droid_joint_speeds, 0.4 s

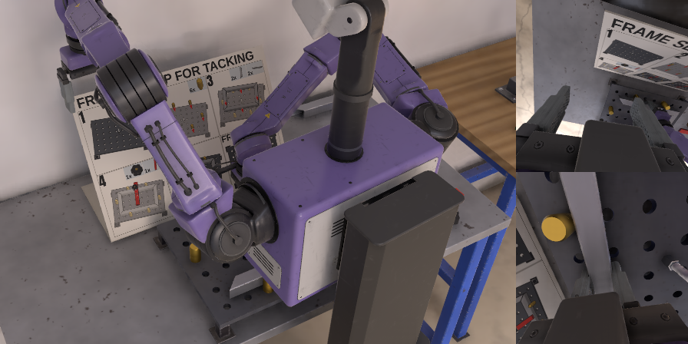R joints 109 13 60 118 76 70 -6, 333 6 66, 0 0 -100, -100 8 0, 30. L joints 161 18 13 85 8 -95 40, 519 275 376, 0 0 -100, 0 -100 0, 94. Torso joints 750. Base. Camera -631 675 1226, 61 -44 -66, -56 -83 3

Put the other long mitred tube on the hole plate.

[-0.01, 0.00, 0.00, 0.00, 0.00, -0.01, 0.00, 0.53, 0.00, 0.00, 0.00, 0.00, 0.00, 0.00, 0.00, 0.00, 0.000, 0.000, 0.000, 0.000]
